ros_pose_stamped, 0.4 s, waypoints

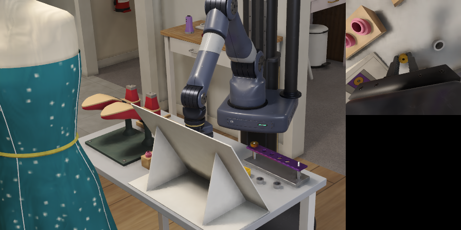R 527 -62 814, 0 0 -100, -74 68 0, 24. Camera 2017 480 1663, -85 -35 -40, -36 93 -6
pose: {position: {x: 0.5271, y: -0.0618, z: 0.8143}, orientation: {x: 0.402, y: -0.915, z: -0.001, w: 0.001}}
gripper: {position: 0.0242}

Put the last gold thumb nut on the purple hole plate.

pose: {position: {x: 0.5282, y: -0.0617, z: 0.8553}, orientation: {x: 0.402, y: -0.915, z: 0.000, w: 0.000}}
gripper: {position: 0.0001}
